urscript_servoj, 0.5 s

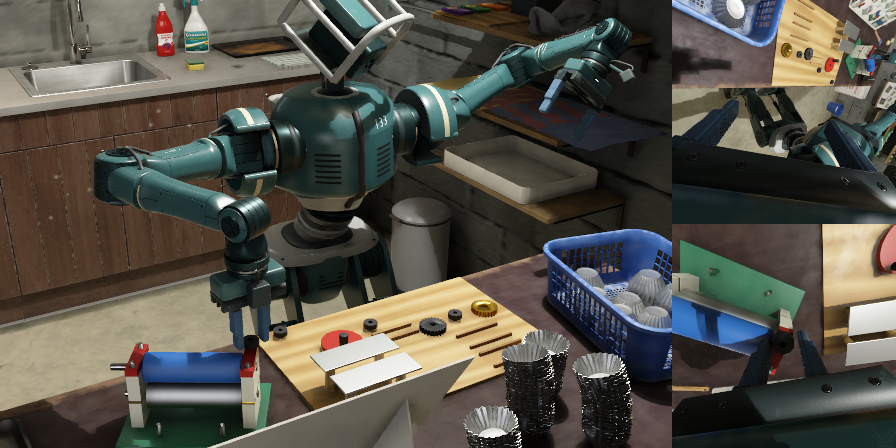R joints 109 62 -106 93 -81 90 -158, 475 -364 149, 0 0 -100, -13 99 0, 34. L joints 53 113 -29 100 148 -104 11, 264 420 346, 10 -61 -79, -2 -79 61, 110. Torso joints 380. Base. Camera 1522 -715 851, -82 39 -42, 43 90 0
servoj([1.9036, 1.0869, -1.8540, 1.6218, -1.4146, 1.5771, -2.7611]) # right
rq_move(176) # right
servoj([0.9274, 1.9719, -0.5014, 1.7377, 2.5899, -1.8092, 0.2007]) # left
rq_move(0) # left
set_torso([0.380])
set_base([0.000, 0.000, 0.0000])

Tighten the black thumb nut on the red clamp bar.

servoj([1.9030, 1.0872, -1.8525, 1.6233, -1.4155, 1.5781, -2.7772]) # right
rq_move(255) # right
servoj([0.9277, 1.9722, -0.5023, 1.7372, 2.5899, -1.8095, 0.1998]) # left
set_base([0.000, 0.000, 0.0002])
